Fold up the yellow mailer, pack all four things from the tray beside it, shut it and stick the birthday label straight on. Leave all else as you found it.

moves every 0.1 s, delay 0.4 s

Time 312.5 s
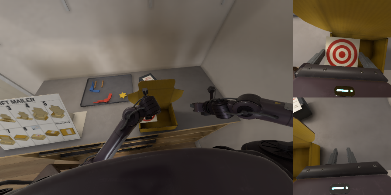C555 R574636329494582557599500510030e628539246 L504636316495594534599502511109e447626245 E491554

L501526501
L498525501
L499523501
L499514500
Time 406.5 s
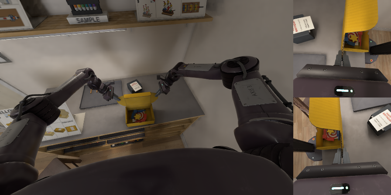C555 R517661366448584485485508598003e579559313 L446662356553585500514491401002e406579284 E491554

R500499498500500499506
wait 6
R501499496501505500500 L501499495501495500500
R501499494502509499500 L502499492502491500500e477506483
R500498492503510499500 L502499490502489500500
R500498492502511500500 L502499490502489500500
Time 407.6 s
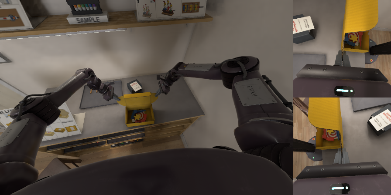C555 R517661365448584485485509598002e579559313 L446662356553585500514491401002e406579284 E491554

R500497494502511500500 L502499493502489500500
R500498494502511501500 L502499494502489500500
R499499493503511501500 L502500494503489501500
R499499492503512501500 L503500493503488500500
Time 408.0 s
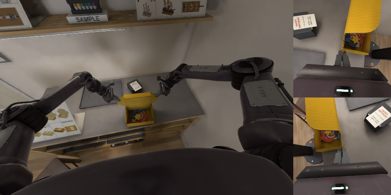C555 R517660363448585496500505600002e588558310 L447661353551585511529495405002e395581275 E491554

R499499491503512501500 L503500492503488500500e493510483
R498499492503512501500 L503500493503488500500e495510484
R498499493503512501500 L503500493503488500500e494508485
R498500492503512502500 L503500492503488500500
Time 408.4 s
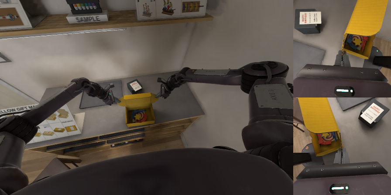C555 R517660361449585508517501599002e595559305 L448661350547585523546499411003e389584266 E491554

R498500492503512502500 L504500492503488500500
R498500492503513502500 L504500493504487500500
R497501492504513502500e504504496 L504501493504487499500
R497501491504513502500 L504502493504488499500
